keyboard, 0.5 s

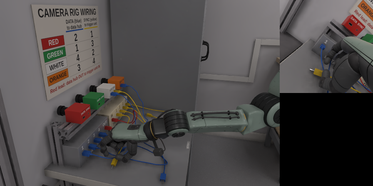R -95 489 646, -41 90 13, -87 -43 25, 7, tips 23 41 128, 27 82 142, 8 52 87, -13 48 78. Camera 512, 0 36 93, 100 0 0

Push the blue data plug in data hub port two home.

> a12 r1 w6 index 0 3 2
